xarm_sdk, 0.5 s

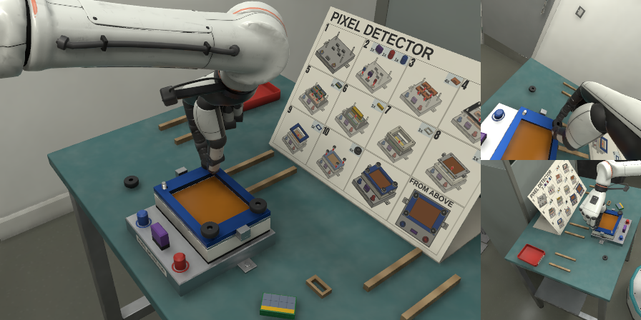R 578 -11 94, 0 -1 -100, 43 90 0, 4, tips 22 49 176, 23 84 178, 9 64 89, -15 61 79, -31 59 73. Base. Camera 68 -517 611, 61 52 -59, 64 -77 -2
arm.set_servo_cartesian([578.0, -10.9, 94.0, -179.8, 0.3, 154.7])
arm.set_gripper_position(23)
arm.move_thumb(21.8, 49.2, 175.8)
arm.move_index(22.5, 84.0, 178.2)
arm.move_middle(9.2, 64.4, 88.6)
arm.move_ring(-14.5, 61.1, 79.1)
arm.move_little(-30.8, 59.2, 72.6)
base.move(0.0, 0.0, 0.0)

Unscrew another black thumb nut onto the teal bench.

arm.set_servo_cartesian([578.0, -11.4, 93.4, -179.9, 0.0, 154.7])
arm.set_gripper_position(70)
arm.move_thumb(21.9, 43.0, 175.9)
arm.move_index(21.8, 91.0, 178.0)
arm.move_middle(9.2, 64.0, 90.1)
arm.move_ring(-14.6, 60.6, 80.6)
arm.move_little(-30.8, 58.6, 73.6)
base.move(0.1, 0.0, 0.0)
